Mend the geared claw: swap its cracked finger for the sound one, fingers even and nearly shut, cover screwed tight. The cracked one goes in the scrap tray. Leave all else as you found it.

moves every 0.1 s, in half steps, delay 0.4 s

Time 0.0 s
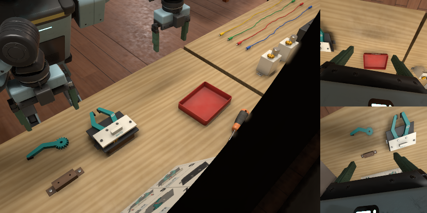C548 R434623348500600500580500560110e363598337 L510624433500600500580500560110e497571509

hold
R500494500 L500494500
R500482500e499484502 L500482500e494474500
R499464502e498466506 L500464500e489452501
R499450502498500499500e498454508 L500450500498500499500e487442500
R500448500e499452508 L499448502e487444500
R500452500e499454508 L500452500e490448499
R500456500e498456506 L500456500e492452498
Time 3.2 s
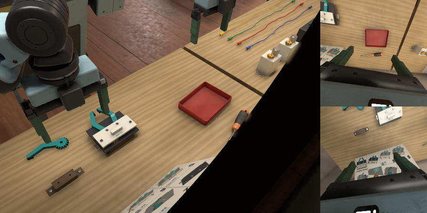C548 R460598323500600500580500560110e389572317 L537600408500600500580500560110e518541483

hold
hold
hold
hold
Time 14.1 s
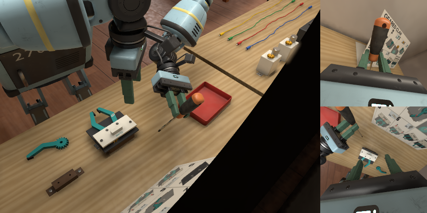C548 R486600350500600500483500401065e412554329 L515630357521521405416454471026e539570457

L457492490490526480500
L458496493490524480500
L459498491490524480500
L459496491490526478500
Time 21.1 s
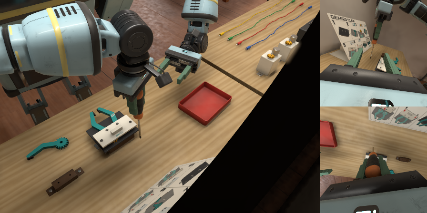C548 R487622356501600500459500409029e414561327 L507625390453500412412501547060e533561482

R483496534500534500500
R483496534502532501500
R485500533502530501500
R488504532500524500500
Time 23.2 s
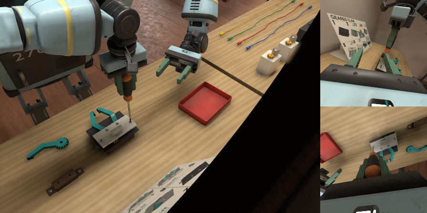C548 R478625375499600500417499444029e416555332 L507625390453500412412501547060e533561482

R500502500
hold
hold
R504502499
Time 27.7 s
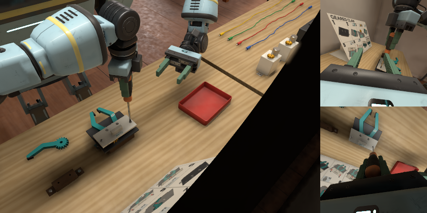C548 R478626376500600501516499599029e418574327 L507625390453501412412501547060e533561482

hold
hold
hold
R501500498
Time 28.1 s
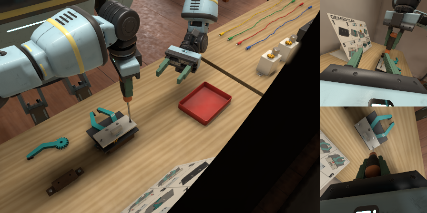C548 R477626376500600501455499589029e418576327 L507625390453500412412501547060e533561482

R501498496
R501494496
R501490496
hold
R499498502498504499500
R499500502500522500500
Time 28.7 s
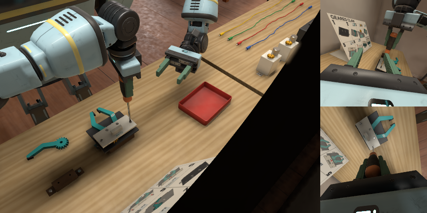C548 R477626376500600501453499588029e418576327 L507625390453500412412501547060e533561482

R499500502500544500500
R501500503500572500500e499486502
R501500503500594500500
R501498503500604500500
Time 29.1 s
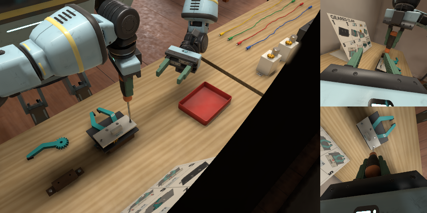C548 R477625375500600500454500589029e418575327 L507625390453500412412501547060e533561482

R503498503500604500500
R500498500501604498500
R498500499501606498500
R501500496502606501500e497484501
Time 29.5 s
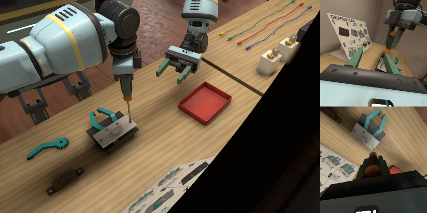C548 R478625376500600500492500600029e418573327 L507625390453501412412501547060e533561481

R503500497502606501500
R503500499500606500500
R500502500500604500500
R500500500500604500500
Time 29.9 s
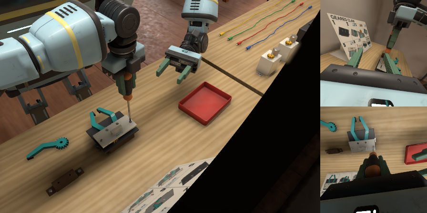C548 R478625376501600500565500576029e418571328 L507625390453500412412501547060e533561481

R501498498500606500500
R500498500498606499500e497478503
R500498500498606499500
R500498500500604500500
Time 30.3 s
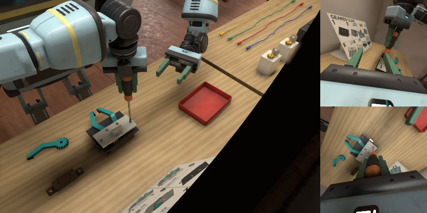C548 R478625376500600500600500498029e418568328 L507625390453500412412501547060e533561482

R498502499501606498500
R497500497501606498500e494476504
R501498498500606500500
R498498499500606500500
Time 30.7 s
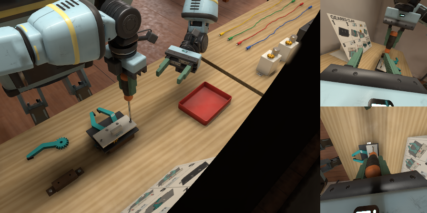C548 R478625376500600499576499435029e417564329 L507624390453500412412501547060e533561482

R500496500500606500500
R497502501500604500500
R498502499500602500500
R498502499500584500500
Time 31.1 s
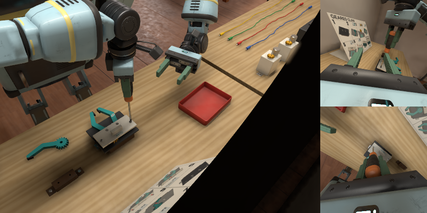C548 R478625375500600500498500400029e416561330 L507625390453501412412500547060e533561481

R500500500500560500500e499480510
R499500502500532500500
hold
R498500499500502500500
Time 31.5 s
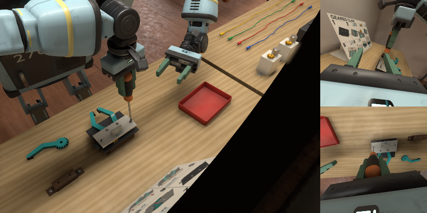C548 R478625375500600499429499430029e416556332 L507625390453501412412501547060e533561481

hold
hold
hold
R498500499
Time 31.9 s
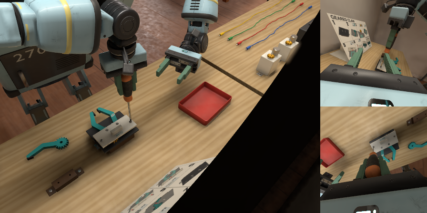C548 R478625375500600499412499453029e416553333 L507625390453500412412501547060e533561481

hold
R498500499
R498502499
R500506500
R500506500
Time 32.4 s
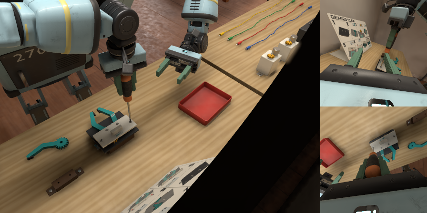C548 R477625375500600499412500453029e415553333 L507625390453500412412501547060e533561481

R499506502500496500500
R499508502500478500500
R499508502500454500500
R501508498502428501500
R502508501501406503500
R502508501501394503500
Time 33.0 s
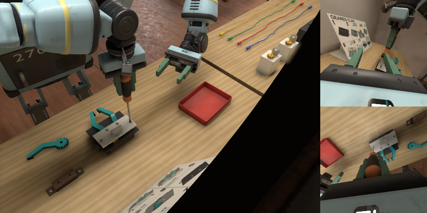C548 R477625375500600499412500453029e415553333 L507625390453501412412501547060e533561481

R500508500502392501500
R499508502502394501500
R501508503501392503500
R501508503501392503500e505520497
